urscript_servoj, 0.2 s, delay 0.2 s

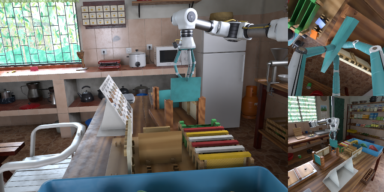R joints 90 64 -77 97 -90 102 -74, 496 -328 291, 0 -1 -100, 28 -96 1, 20, tips 0 -8 200, 18 11 199, -17 11 200. Torso joints 420. Base. Camera 571 756 496, 13 -96 -26, -99 -12 -4
servoj([1.5644, 1.1200, -1.3515, 1.6882, -1.5682, 1.7847, -1.2847])
rq_move(226)
set_thumb([0.000, -0.008, 0.200])
set_index([0.018, 0.011, 0.199])
set_middle([-0.017, 0.011, 0.200])
set_torso([0.420])
set_base([0.000, 0.000, 0.0000])

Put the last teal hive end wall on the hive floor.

servoj([1.5575, 1.1036, -1.3591, 1.6693, -1.5760, 1.7872, -1.2881])
rq_move(228)
set_thumb([0.000, 0.014, 0.191])
set_index([0.016, -0.005, 0.197])
set_middle([-0.016, -0.005, 0.197])
set_base([0.000, 0.000, -0.0001])
